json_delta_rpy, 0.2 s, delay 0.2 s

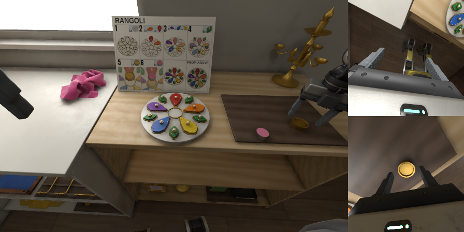R 354 -501 51, 0 0 -100, -72 -69 0, 68. L 282 219 264, 0 0 -100, 0 -100 0, 110. Base. Head -10 46. Camera 119 -14 384, 68 -12 -72, -17 -98 0

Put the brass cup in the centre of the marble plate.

{"right": {"position": {"x": -0.1, "y": -1.0, "z": -6.6}}}
